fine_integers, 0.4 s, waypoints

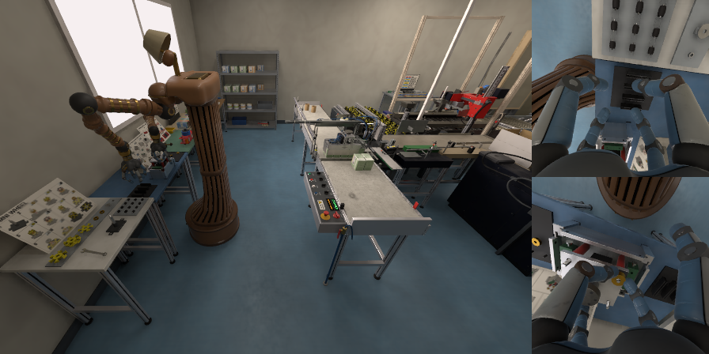R 347 48 178, 9 -5 -99, 44 90 0, 18, tips 0 -18 177, 115 0 177, 2 20 178, -116 0 177. L 387 388 196, 0 0 -100, 61 79 0, 66, tips 0 42 179, 43 0 179, 0 -43 179, -43 0 179. Base. Camera -602 1650 1101, -1 -82 -58, -100 1 0
34670,4823,17779,6801,29648,-411,1788,0,-1776,17656,11499,36,17713,175,1972,17754,-11566,-15,17732,38706,38823,19554,10113,29738,-10,6569,0,4231,17878,4308,-14,17908,-13,-4298,17863,-4265,-14,17862,0,0,0

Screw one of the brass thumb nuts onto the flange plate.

34936,4685,17815,6807,29603,-428,2121,0,-1971,17702,11586,35,17694,128,2095,17769,-11625,-15,17698,38726,38808,19559,10113,29738,-4,6550,0,4237,17876,4281,-14,17904,-16,-4311,17877,-4341,-11,17878,6,2,3
